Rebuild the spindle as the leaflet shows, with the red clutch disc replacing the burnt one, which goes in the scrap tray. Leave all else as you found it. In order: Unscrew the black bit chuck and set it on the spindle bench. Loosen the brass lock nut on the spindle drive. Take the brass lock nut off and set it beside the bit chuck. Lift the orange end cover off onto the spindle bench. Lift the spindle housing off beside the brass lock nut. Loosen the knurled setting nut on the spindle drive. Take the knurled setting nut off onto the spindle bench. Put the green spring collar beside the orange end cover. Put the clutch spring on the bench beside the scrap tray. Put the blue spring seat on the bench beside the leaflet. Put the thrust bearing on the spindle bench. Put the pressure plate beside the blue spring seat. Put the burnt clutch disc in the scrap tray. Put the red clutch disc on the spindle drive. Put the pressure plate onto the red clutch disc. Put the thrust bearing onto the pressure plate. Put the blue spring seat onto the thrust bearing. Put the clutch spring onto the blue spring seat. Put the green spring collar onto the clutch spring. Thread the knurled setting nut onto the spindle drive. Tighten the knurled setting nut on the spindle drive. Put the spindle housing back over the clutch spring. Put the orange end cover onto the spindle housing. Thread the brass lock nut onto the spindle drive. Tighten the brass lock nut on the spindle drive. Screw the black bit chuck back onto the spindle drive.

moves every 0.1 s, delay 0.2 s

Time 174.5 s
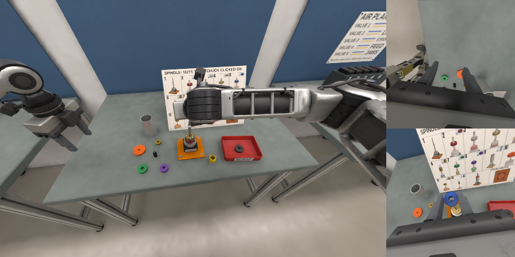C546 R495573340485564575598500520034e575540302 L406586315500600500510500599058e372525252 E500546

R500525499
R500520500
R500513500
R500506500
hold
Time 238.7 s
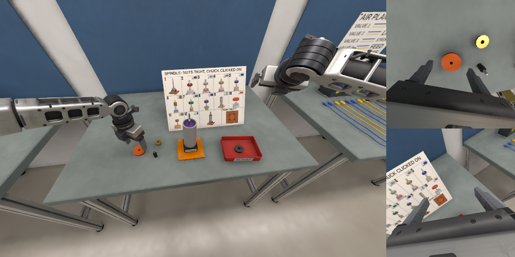C546 R569560358523565573595500470110e614532275 L435620335501600500592499461082e391538284 E500546

hold
L501514500
L501526501500500501500
L501521500
L500507500
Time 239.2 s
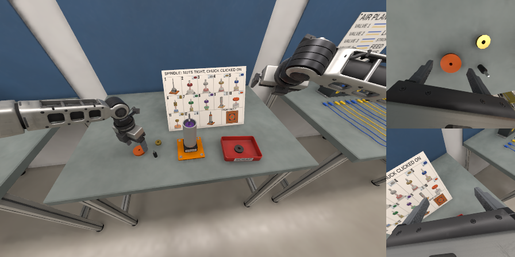C546 R569560358523565573595500470110e614532275 L436625335500600500592500460082e393541286 E500546

L500501500
L500500500
L500500500501500500460
hold
hold
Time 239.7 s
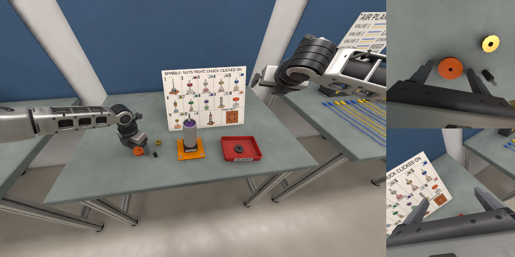C546 R569560358523565573595500470110e614532275 L436629335500600500592500461082e393542286 E500546

hold
hold
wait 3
L501494500499499500500
L502486499499498499500
L508472500500495499500e498484501
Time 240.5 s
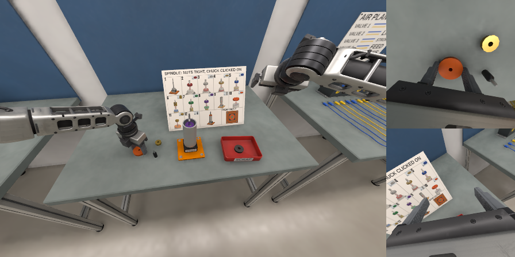C546 R569560358523565573595500470110e614532275 L436628335500600500592500461054e393542285 E500546

L516460500500492500500e501479504
L525453501500491500500e506482507
L531454502499490500500e510482510
L534457503499490500500
L535459503500490500500
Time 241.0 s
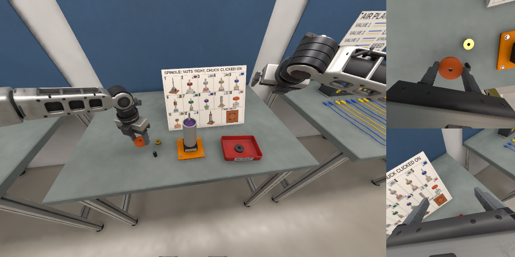C546 R569559358523565573595500470110e614531275 L446607335500600500597500474054e395532288 E500546

L536460503500489500500
L537461502500489500500
L539462502500490500500
L541463503500490500500e531480514
L541465503500490500500
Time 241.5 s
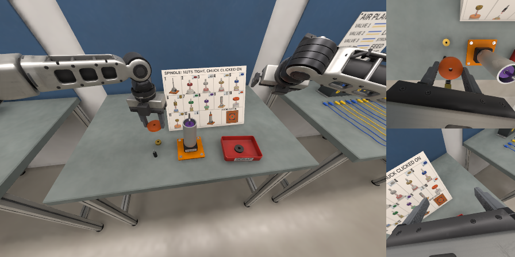C546 R569559358523565573595500470110e614531275 L466585337500600500600500494054e407523296 E500546

L542468501500490500500
L543472500500490500500
L541478500500491500500
L533491501500493500500
L524504501500495499500
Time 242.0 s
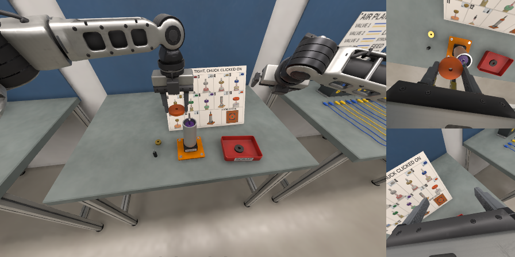C546 R569559358523565573595500470110e614531275 L489569337499600500599501513054e426515302 E500546

L512509502e510501502
L504508502
L500504501
L499503500
hold
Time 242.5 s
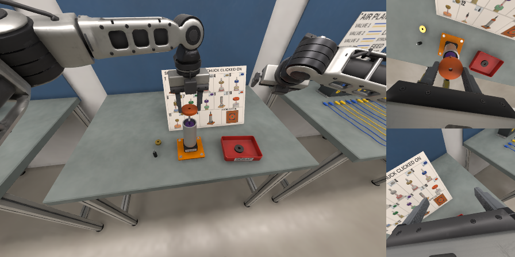C546 R569559358523565573595500470110e614531275 L495571338500600500599500517054e432516303 E500546

L500501500
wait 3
L500501501
L500503502
L500505501
L500505501
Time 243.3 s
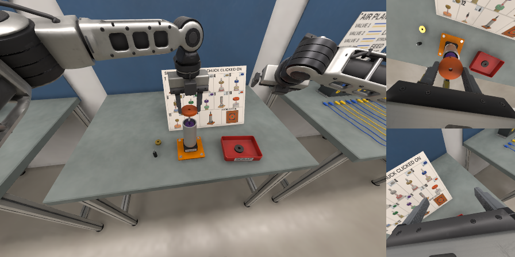C546 R569559358523565573595500470110e614531275 L495572338500600500599500517054e432516303 E500546

L500505500
L500505500
L500505500
L500505500
L500505500
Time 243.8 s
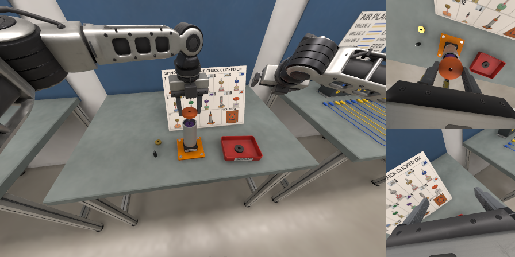C546 R569559358523565573595500470110e614531275 L495575339500600500599500517054e432518303 E500546

L500505500
L500500500
hold
hold
hold
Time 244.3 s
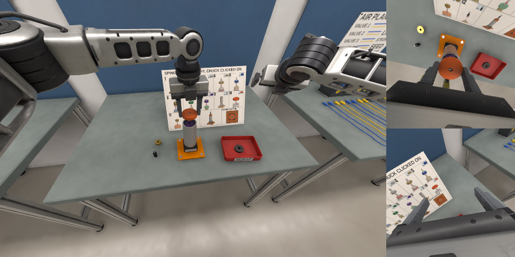C546 R569559358523565573595500470110e614532275 L495576339500600500599500517054e432518304 E500546

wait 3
L499500500
L499500500501500501500
L499501500
hold
L499501500
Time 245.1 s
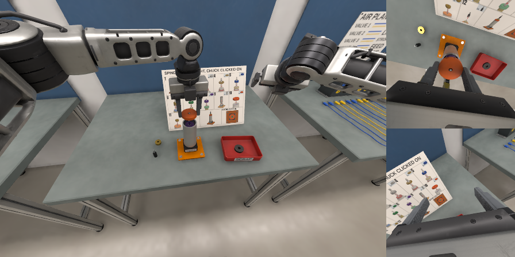C546 R569559358523565573595500470110e614531275 L495577339499600501599500517054e432518303 E500546

L500502500
L500504500
L500505500
L500505500
L500505500
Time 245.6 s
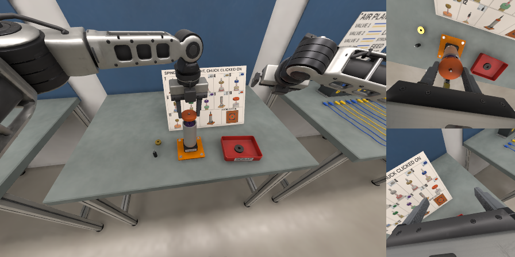C546 R569559358523565573595500470110e614531275 L495578339499600500599500517054e432519304 E500546

L500506500
L501506500
L501505500
L500505500
L500505500
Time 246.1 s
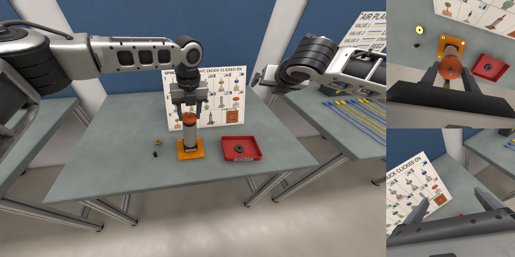C546 R569559358523565573595500470110e614531275 L495581339499600501599500517054e432521304 E500546

L500505500
L500505500
L500505500
L500505500
L500505500
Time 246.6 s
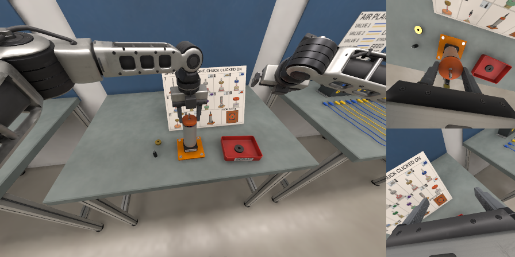C546 R569559358523565573595500470110e614531275 L495584339500600501599500517054e432522304 E500546

L500503500
L500501500
hold
hold
L500501500500500500520
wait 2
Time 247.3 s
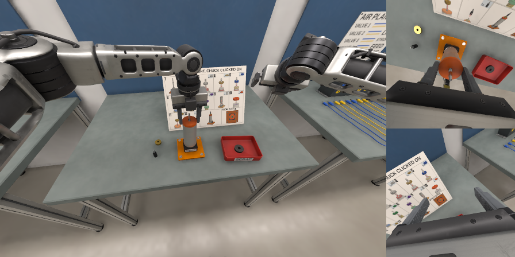C546 R569559358523565573595500470110e614531275 L495585339499600500599501517054e432523304 E500546

hold
L500495500500498500500
L500485500500494500500
L501476500500491500500
L500471501500488499500
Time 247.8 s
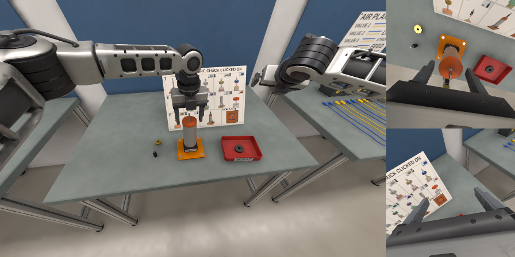C546 R569559358523565573595500470110e614531275 L495583339499600500598501521074e432522304 E500546

L496475501500486500500e498485497
L485490502500486500500e490491497
L475507504500484500481e480500496
L466522506500480500500e474508496
L462531506500476500500
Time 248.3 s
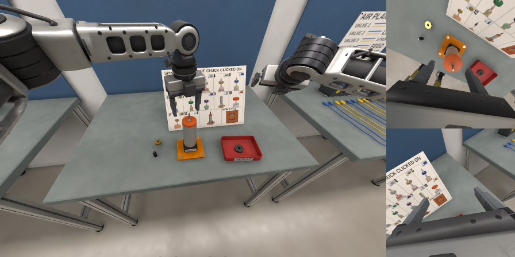C546 R568559358523565573595500470110e614531275 L489575340500600501589500546060e427517302 E500546

L462535505500474500500
L463536505500474500500
L464538505500475500500
L465541505500475500500
L468543505500474500500e484517493
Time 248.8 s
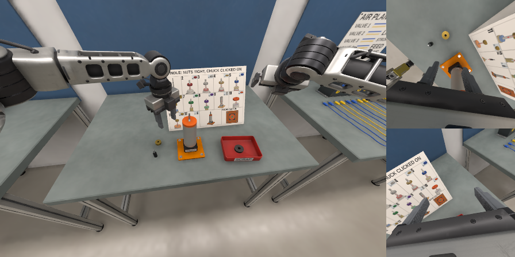C546 R569559358523565573595500470110e614532275 L469594343499600500559500581055e413526299 E500546

L472543505500475500500e490516496
L480541505500478500500
L488535504500483500500
L496523502500491500500
L500512500
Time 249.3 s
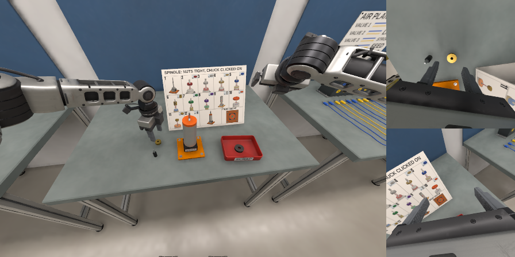C546 R569559358523565573595500470110e614531275 L456615345500600499520501598055e409535297 E500546

L500506500
L499504500
hold
hold
hold
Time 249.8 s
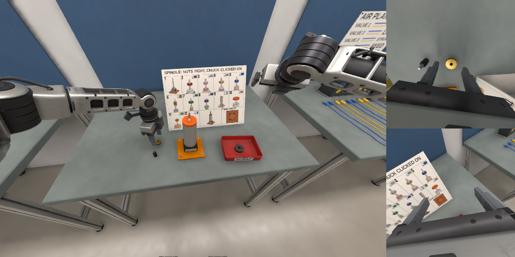C546 R569559358523565573595500470110e614531275 L456619345500600499517501598055e410537297 E500546

L500512501501500500500
L500523501
L499519500
L500507501
hold
hold
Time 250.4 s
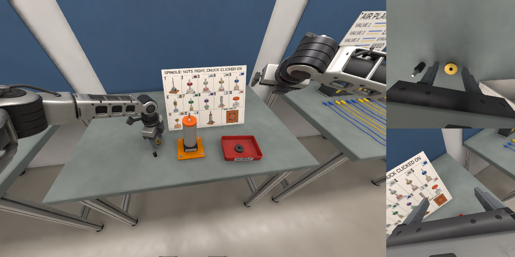C546 R569559357523565573595500470110e614531275 L456626345500600500517500598055e411541297 E500546

L500500500500500500461
hold
hold
hold
hold
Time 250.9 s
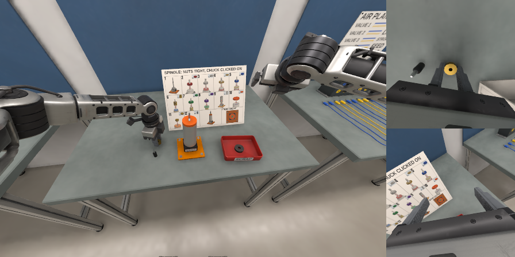C546 R569559358523565573595500470110e614531275 L456626346500600500517500598029e411541298 E500546

hold
L500495500
L501486500500499500500
L504470500500497500500e495481499
L508456499500496500500e496475500
L514448498500495500500e499474501
L521448496500494500500e504475502
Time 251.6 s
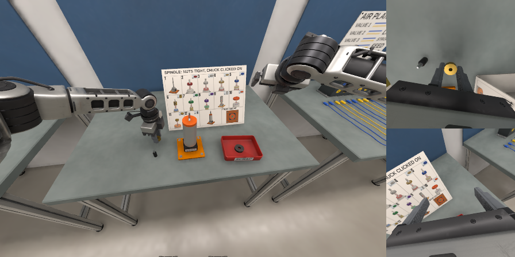C546 R569559358523565573595500470110e614531275 L457614345500600501514499599029e409534297 E500546

L526450495500494500500e510474504
L528452495499495500500
L529454495499495500500
L530456494500494500500
L533457493500494500500
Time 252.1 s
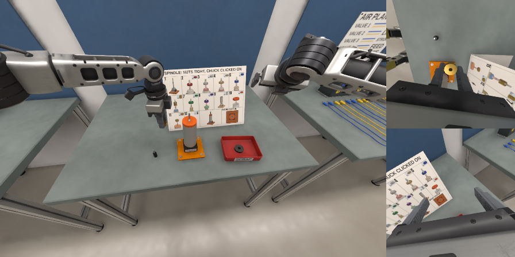C546 R569559358523565573595500470110e614532275 L471588343500600500503500600029e415522299 E500546

L536458493500495500500e526478504
L538463493500495500500e530480504
L536470492500495500500e529484503
L528487494500496500500e524492503
L518503497
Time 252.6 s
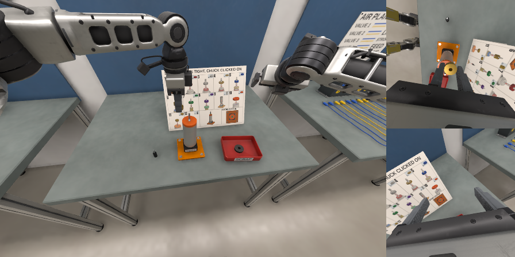C546 R569559358523565573595500470110e614531275 L490567339499600500493500600029e429512301 E500546

L509510499500499499500
L503508500
L500505500
L499504500
hold
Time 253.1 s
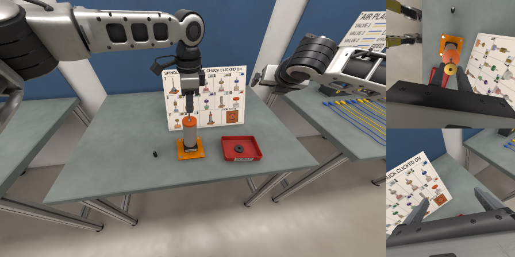C546 R569559358523565573595500470110e614531275 L495570338500600501491499600029e432513302 E500546

hold
hold
L500501500
L499503501
L499505501
L499505501499500500500
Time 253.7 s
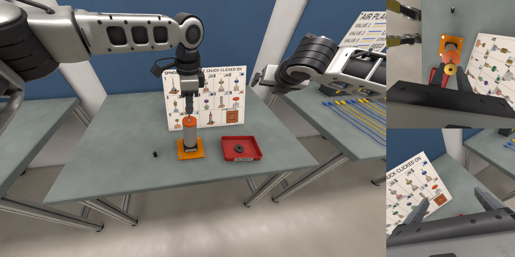C546 R569559358523565573595500470110e614531275 L495571338500600501491499600029e432513302 E500546

L499505500
L500505500
L500505501
L500505500
L500505500
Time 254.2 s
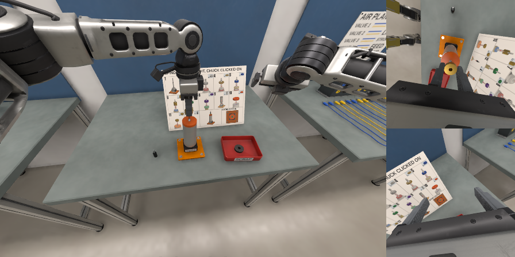C546 R569559358523565573595500470110e614531275 L495574339500600500491500600029e432515303 E500546

L500505500
L500505500
L500500500
hold
hold
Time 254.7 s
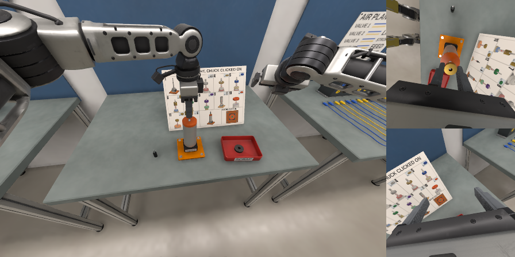C546 R569559358523565573595500470110e614531275 L495575339500600500491500600029e432516303 E500546

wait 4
L500500499
L501501499
L501501499
L501501499
L501501500
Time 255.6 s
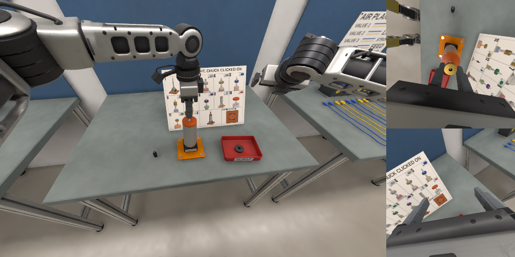C546 R569559358523565573595500470110e614531275 L495575338500600500491500600029e432516303 E500546

L500502501
L500504501
L499505500
L500505500
L500504500
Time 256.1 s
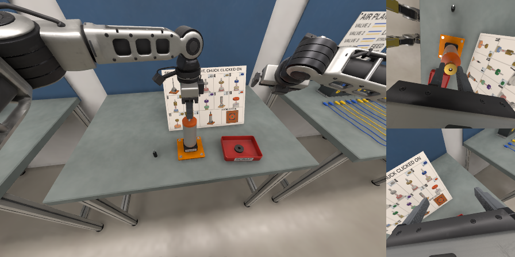C546 R569559358523565573595500470110e614531275 L495577338500600500491500600029e432517303 E500546

L500504500
L500505500
L500506500
L501506500
hold
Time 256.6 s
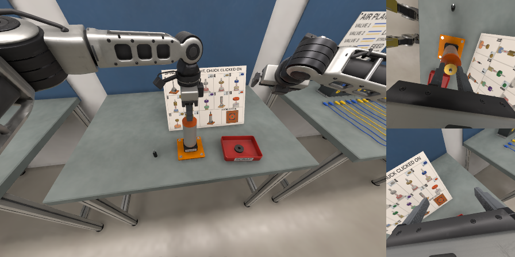C546 R569559358523565573595500470110e614531275 L495579338500600500491500600029e432518303 E500546

L501501500
hold
hold
L501501500501522500500
L501501500501544500500
L501501500500553500500e499503500
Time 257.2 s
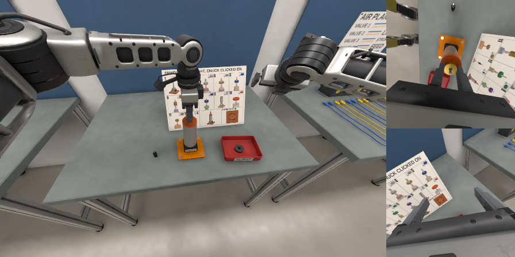C546 R569559358523565573595500470110e614531275 L495580338500600500503500600029e432519304 E500546

L501501500500554500500
L501501500500555500500
L501501500500555500500e500504501
L501501499500554500500
L501501499500554500500
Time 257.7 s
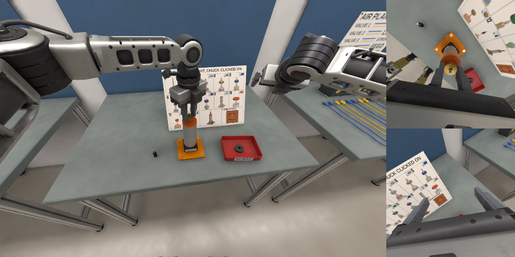C546 R569559358523565573595500470110e614531275 L495580339500600501586500552029e432521304 E500546

L501501499499554500500e500502500
L501501499499554500500
L500501499500554500500
L500502499500554500500
L500502499500554500500e499502500
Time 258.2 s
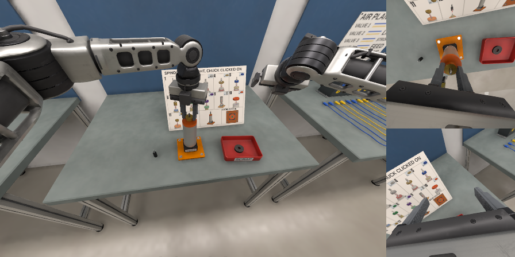C546 R569559358523565573595500470110e614531275 L495580338500600500590500455029e431523304 E500546

L500502499500554500500
L499502499500554500500
L499502499500553501500
L499502499500553501500e500502500
L499502499500554501500
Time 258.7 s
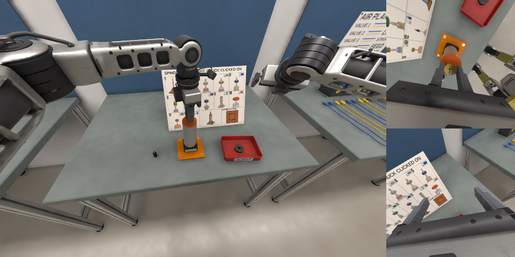C546 R569559358523565573595500470110e614531275 L495580338501600500510500401029e431525304 E500546

L499502499500554501500
L499502499500554500500e499503500
L499502499500554500500
L499502499500553501500
L499502499500553500500e499502500
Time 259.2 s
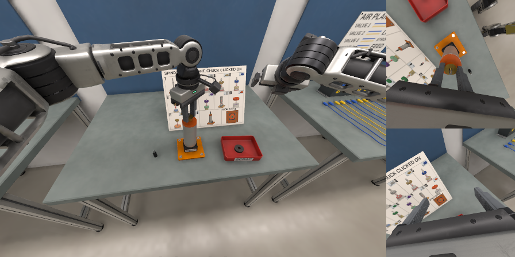C546 R569559358523565573595500470110e614531275 L495580338500600500422500438029e431526304 E500546

L499502499500554500500
L499502500500554501500
L499502500500554500500e500500500
L499502500500554500500
L499502500500550501500
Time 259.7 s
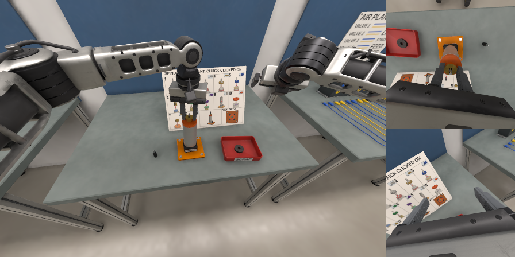C546 R569559358523565573595500470110e614532275 L495581338500600500406500533029e431526304 E500546

L499502500500531501500
L499502500500511501500
hold
hold
L500500500500500500500
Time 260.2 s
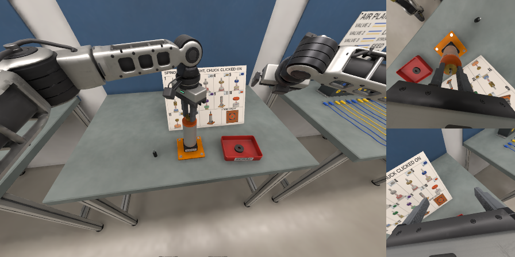C546 R569559358523565573595500470110e614531275 L495580338500600500432500573029e431527304 E500546

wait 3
L500501500500477501515
L500502500500454501511
L500501500500446500500e500499500
L500500500500446500500
L499500500500446500500
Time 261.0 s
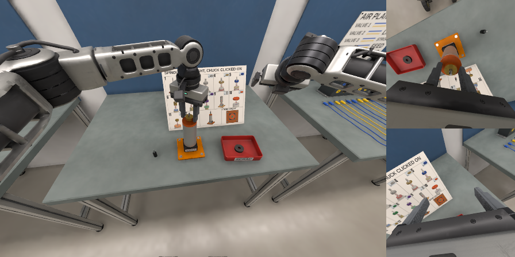C546 R568559358523565573595500470110e614531275 L495581338500600500404500528040e431527304 E500546

L500500500500446500500e498497499
L500500500500446500500
L500500500500447500500
L500500500500447500500e501496500
L500500500500446500500
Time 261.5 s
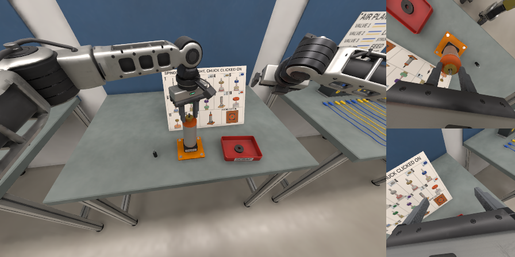C546 R569559358523565573595500470110e614531275 L495581338500600500425500434040e431527304 E500546

L501500500500446500500
L500500500500446500500
L500500500500446500500e500498500
L500500500500446500500
L500500500500446500500e501496500
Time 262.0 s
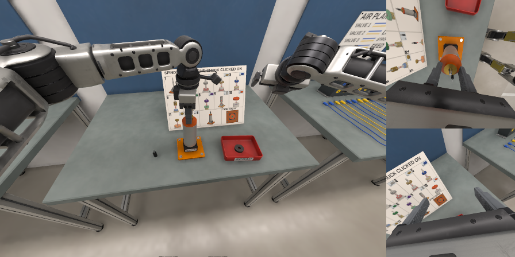C546 R569559358523565573595500470110e614531275 L495581338500600500516500401040e431525304 E500546

L500500499500446500500
L500499500500446500500
L500499500500446500500e499496499
L500500500500446500500
L500500500500446500500
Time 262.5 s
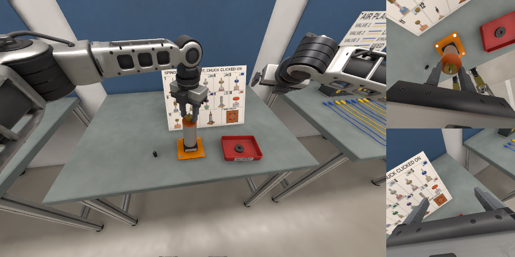C546 R569559358523565573595500470110e614531275 L495581338500600500592500461040e431523304 E500546

L500500500500446500500e499497499
L500500500500446500500
L500500500500447500500e500494499
L500500501500447500500
L500500501500446500500
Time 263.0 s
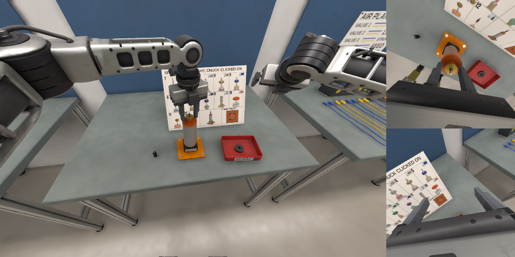C546 R569559358523565573595500470110e614531275 L495581338500600500582500557040e432522304 E500546

L500500500500446500500e500496499
L500500500500446500500
L500500500501450500500
L500501500501468500500
L500500501500492500477
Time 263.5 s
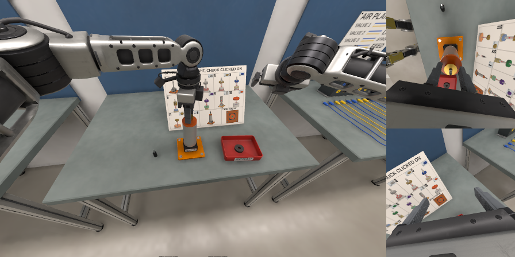C546 R569559358523565573595500470110e614531275 L495580338499600500497500600040e432520304 E500546

L500500501500521500500e500500500
L501500501500543500500
L500500500500553500500
L500500500500554499500e498501500
L500500500499554500500
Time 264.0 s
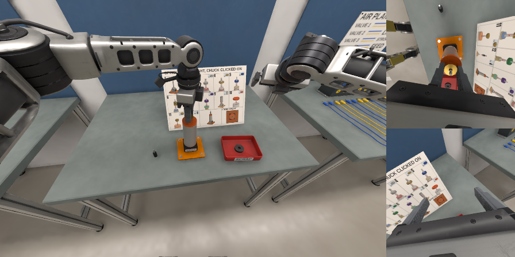C546 R569559358523565573595500470110e614531275 L495581339500600501539499592029e432521304 E500546

L500500500500554500500
L500500500500555500500
L500500500500555500500e499502500
L500500500500554500500
L500500500500554500500
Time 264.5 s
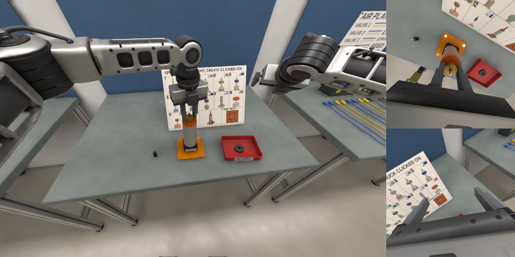C546 R569559358523565573595500470110e614531275 L495581338500600500599500516029e431522304 E500546

L500500500500554500500
L500500500500554500500e502501501
L500500500500554500500
L500500500500554500500
L500500500500554500500
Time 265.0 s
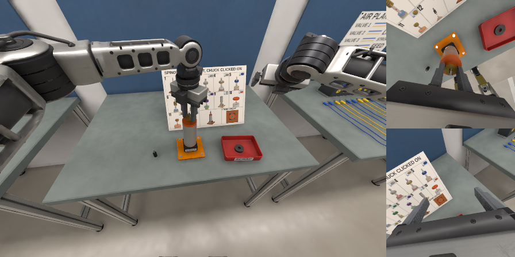C546 R569559358523565573595500470110e614531275 L495581339500600500566500425029e431524304 E500546

L500500500500554500500e500501500
L500500500500554500500
L500500500500555500500
L500500500500555500500e500502500
L500500500500554500500
